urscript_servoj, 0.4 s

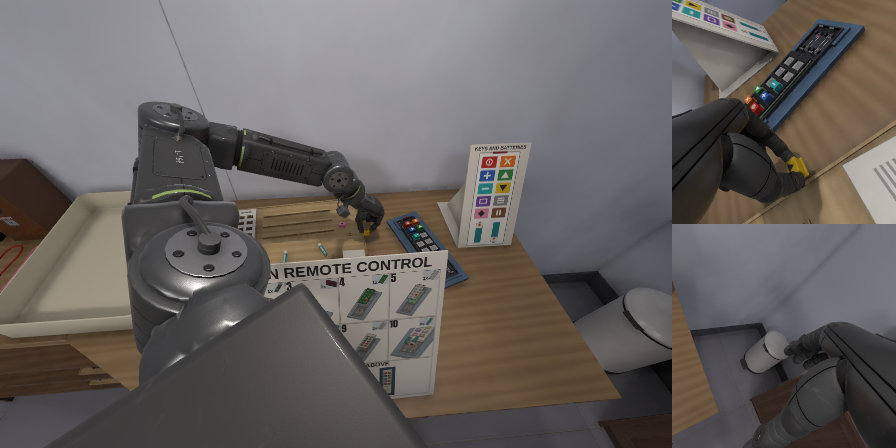R joints 123 49 -98 114 83 -81 66, 505 -160 380, 0 0 -100, 100 0 0, 81, tips 13 -10 103, 18 89 104, 3 89 105, -11 90 102, -24 88 86. L joints 65 85 -92 109 85 -34 -4, 433 367 59, -10 -1 -99, -88 46 9, 4, tips 13 -26 105, 13 -50 106, 5 -37 55, -8 -34 50, -18 -33 45. Torso joints 693. Base. Head 53 49. Camera 99 63 599, 39 52 -76, 80 -61 0
servoj([2.1419, 0.8537, -1.7134, 1.9838, 1.4438, -1.4102, 1.1450]) # right
rq_move(0) # right
set_thumb([0.013, -0.010, 0.103]) # right
set_index([0.018, 0.089, 0.104]) # right
set_middle([0.003, 0.089, 0.105]) # right
set_ring([-0.011, 0.090, 0.102]) # right
set_little([-0.024, 0.088, 0.086]) # right
servoj([1.1368, 1.4827, -1.6000, 1.8940, 1.4793, -0.5914, -0.0775]) # left
rq_move(241) # left
set_thumb([0.013, -0.026, 0.105]) # left
set_index([0.013, -0.050, 0.106]) # left
set_middle([0.005, -0.037, 0.055]) # left
set_ring([-0.008, -0.034, 0.050]) # left
set_little([-0.018, -0.033, 0.045]) # left
set_torso([0.693])
set_base([0.000, 0.000, 0.0000])
set_head([0.9204, 0.8610])

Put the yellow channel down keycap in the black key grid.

servoj([2.1427, 0.8555, -1.7128, 1.9872, 1.4442, -1.4106, 1.1466]) # right
servoj([1.2802, 1.0632, -1.5929, 1.5476, 1.4858, -0.8906, 0.2216]) # left
rq_move(255) # left
set_thumb([0.014, -0.040, 0.101]) # left
set_index([0.015, -0.037, 0.102]) # left
set_middle([0.005, -0.037, 0.054]) # left
set_ring([-0.008, -0.034, 0.049]) # left
set_little([-0.018, -0.034, 0.043]) # left
set_base([0.000, 0.000, 0.0005])
